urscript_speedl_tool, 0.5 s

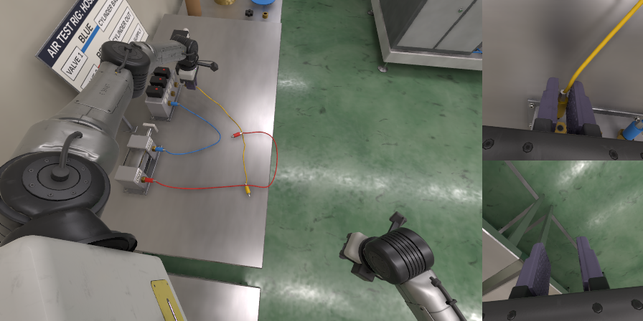R 272 591 33, 3 100 4, 84 0 -54, 34. L -207 716 705, -5 100 1, -13 0 -99, 14. Base. Head 58 64. Camera 769, 0 90 44, 100 0 0

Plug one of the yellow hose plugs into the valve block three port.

speedl(in_tool([0.000, 0.000, 0.000, 0.00, 0.00, 0.00]), a=5) # right
rq_move(164) # right
speedl(in_tool([-0.025, 0.014, -0.005, 0.00, 0.00, 0.00]), a=5) # left
rq_move(255) # left
set_base([0.000, 0.000, 0.000])
set_head([0.00, 0.00])
